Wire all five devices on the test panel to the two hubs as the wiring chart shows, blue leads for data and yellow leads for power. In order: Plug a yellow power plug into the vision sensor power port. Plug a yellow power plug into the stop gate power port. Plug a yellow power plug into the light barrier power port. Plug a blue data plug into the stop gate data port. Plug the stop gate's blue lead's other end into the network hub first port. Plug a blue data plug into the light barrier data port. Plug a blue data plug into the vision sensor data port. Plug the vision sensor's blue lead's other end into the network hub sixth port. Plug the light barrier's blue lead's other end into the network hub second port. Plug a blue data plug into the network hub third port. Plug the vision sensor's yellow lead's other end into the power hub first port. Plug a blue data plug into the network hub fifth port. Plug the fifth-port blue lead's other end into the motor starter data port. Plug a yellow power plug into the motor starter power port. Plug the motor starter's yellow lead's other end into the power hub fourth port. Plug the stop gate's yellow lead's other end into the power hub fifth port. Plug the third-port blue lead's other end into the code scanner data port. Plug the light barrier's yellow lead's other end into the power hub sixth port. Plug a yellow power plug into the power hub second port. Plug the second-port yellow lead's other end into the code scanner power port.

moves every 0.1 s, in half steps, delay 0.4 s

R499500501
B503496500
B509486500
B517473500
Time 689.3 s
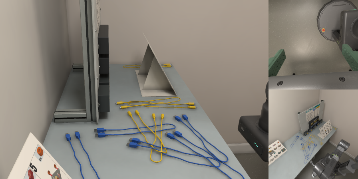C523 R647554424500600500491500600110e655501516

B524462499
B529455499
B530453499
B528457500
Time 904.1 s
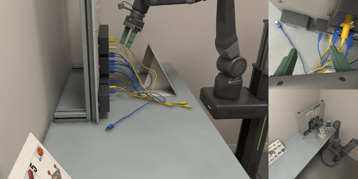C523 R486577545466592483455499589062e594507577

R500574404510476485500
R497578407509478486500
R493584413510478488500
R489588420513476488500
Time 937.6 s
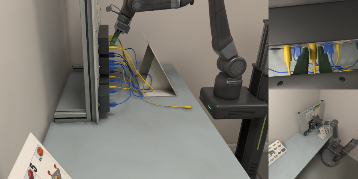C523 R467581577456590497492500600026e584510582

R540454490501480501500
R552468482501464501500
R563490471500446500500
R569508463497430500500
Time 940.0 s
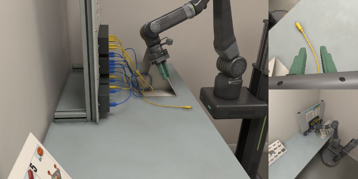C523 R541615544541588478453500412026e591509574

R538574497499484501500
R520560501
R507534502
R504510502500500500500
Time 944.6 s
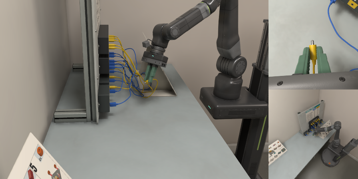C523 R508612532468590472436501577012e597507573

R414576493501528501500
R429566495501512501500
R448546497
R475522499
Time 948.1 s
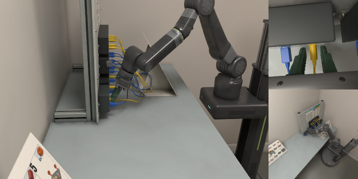C523 R472634530457590496492500600026e567527556

R561436498
R585438492
R602444486
R608448484
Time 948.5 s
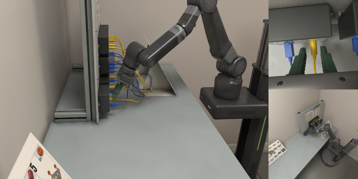C523 R476626530456590496492500600026e573522558

R605450484
R590460487
R568470491
R537484496
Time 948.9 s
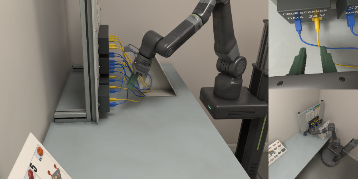C523 R493615527456590496491500600026e586513562

R513494499
hold
hold
hold
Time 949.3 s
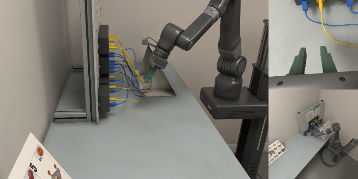C523 R511607525456590496492500600026e603506568

hold
hold
hold
hold
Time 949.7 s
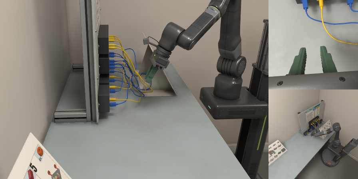C523 R511607525456590496492500600026e603506568

hold
hold
hold
hold
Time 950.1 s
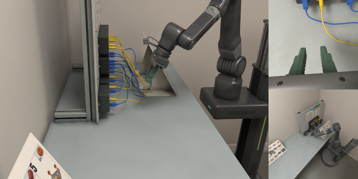C523 R511607525457590496492500600026e603506568

hold
hold
hold
hold
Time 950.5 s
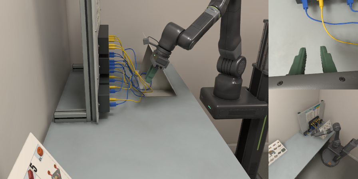C523 R511607525457590496492500600026e603506568

done
